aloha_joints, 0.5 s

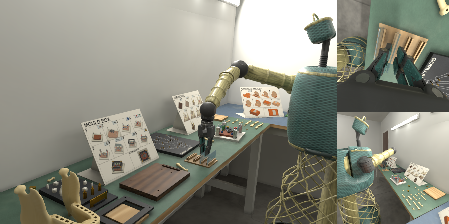R joints 107 -22 62 73 -62 -64 4, 599 435 929, -1 0 -100, 99 -17 -1, 16. Torso joints 684. Base. Camera 244 1921 1487, 36 -91 -22, -93 -37 4
[1.868, -0.378, 1.091, 1.277, -1.083, -1.121, 0.071, 0.14, 0.684, 0.000, 0.000, 0.000]

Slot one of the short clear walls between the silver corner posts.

[1.846, -0.373, 1.103, 1.276, -1.115, -1.131, 0.082, 0.14, 0.684, 0.000, 0.000, 0.000]
